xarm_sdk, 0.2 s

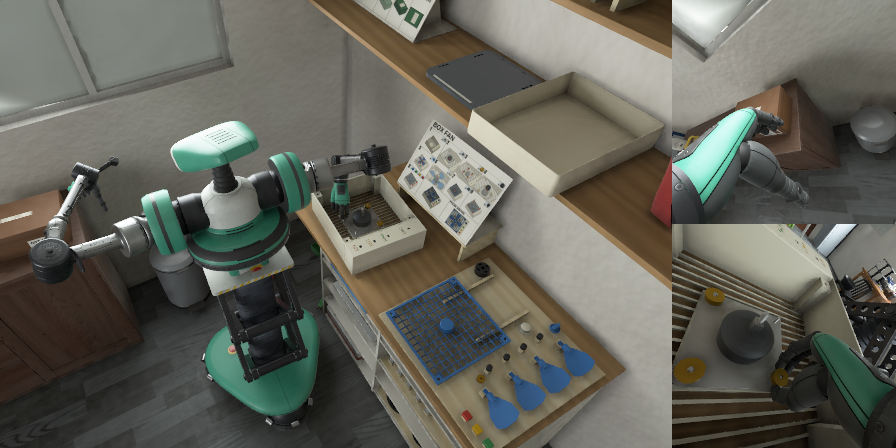R 169 -473 813, 1 1 -100, -91 42 0, 23, tips 15 27 125, 23 65 126, 6 65 125, -10 40 66, -21 39 59. L 366 405 1095, 0 0 -100, -91 -42 0, 96, tips 15 12 123, 21 -106 124, 4 -106 125, -13 -107 122, -28 -104 102. Base. Camera -1059 148 2271, 60 -29 -74, -43 -90 -1
right.set_servo_cartesian([168.9, -472.9, 812.7, -180.0, 0.9, -114.8])
right.set_gripper_position(201)
right.move_thumb(15.3, 26.9, 124.7)
right.move_index(23.5, 64.8, 125.6)
right.move_middle(6.3, 64.5, 125.4)
right.move_ring(-9.9, 40.0, 66.0)
right.move_little(-21.0, 39.5, 59.3)
left.set_servo_cartesian([365.7, 405.1, 1095.4, -179.8, 0.1, -64.9])
left.set_gripper_position(850)
left.move_thumb(15.1, 12.0, 123.1)
left.move_index(21.1, -105.7, 124.2)
left.move_middle(4.0, -106.2, 125.3)
left.move_ring(-12.5, -106.9, 121.5)
left.move_little(-28.1, -104.4, 102.2)
base.move(0.0, 0.0, 0.0)

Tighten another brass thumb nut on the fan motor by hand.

right.set_servo_cartesian([168.8, -473.0, 812.5, -180.0, 0.4, -117.3])
right.set_gripper_position(59)
right.move_thumb(15.4, 34.9, 122.7)
right.move_index(23.5, 61.8, 124.6)
right.move_middle(6.3, 62.6, 124.4)
right.move_ring(-10.0, 39.9, 65.6)
right.move_little(-21.5, 39.5, 58.6)
left.set_servo_cartesian([365.3, 404.8, 1095.6, -179.8, 0.1, -64.9])
